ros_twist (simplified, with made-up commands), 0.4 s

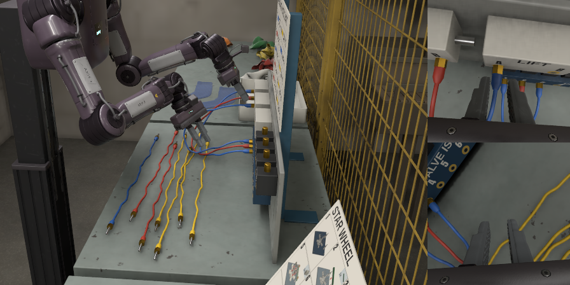R 443 12 130, 50 -11 -86, -65 -70 -29, 20. L 575 194 224, 54 1 -84, 2 -100 0, 20. Base. Camera 546 -1401 771, -4 91 -42, 100 6 2

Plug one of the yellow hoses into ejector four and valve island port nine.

right_twist: {linear: {x: -0.041, y: -0.208, z: -0.007}, angular: {x: -0.19, y: 0.20, z: -0.67}}
right_gripper: {position: 0.020}
left_twist: {linear: {x: -0.112, y: -0.086, z: 0.054}, angular: {x: 0.00, y: -0.01, z: 0.68}}
left_gripper: {position: 0.020}
cmd_vel: {linear: {x: 0.000, y: 0.000}, angular: {z: 0.000}}
